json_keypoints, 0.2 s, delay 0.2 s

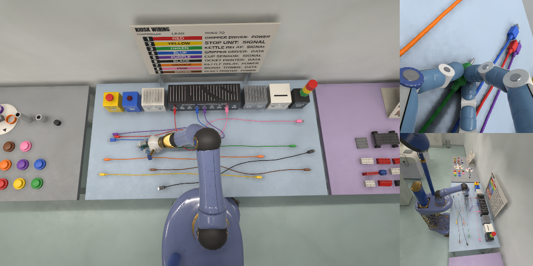R 456 345 16, 1 81 -59, 87 28 40, 6, tips 0 -12 144, 5 3 141, -11 9 145. Base. Camera 189 38 1264, 26 0 -97, -3 -100 0
{"arm": {"points": [454.4, 248.0, 87.2, 444.7, 341.3, 11.2, 467.0, 348.4, 21.5], "thumb": [0.0, -12.1, 144.3], "index": [5.5, 2.9, 141.4], "middle": [-10.5, 9.4, 145.1]}, "base": [0.0, 0.0, 0.000]}

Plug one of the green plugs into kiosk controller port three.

{"arm": {"points": [454.9, 248.4, 105.9, 447.7, 342.4, 31.0, 465.2, 348.0, 39.0], "thumb": [0.0, -6.1, 142.4], "index": [4.5, 2.3, 141.8], "middle": [-1.4, 0.2, 140.1]}, "base": [0.1, 0.0, 0.000]}
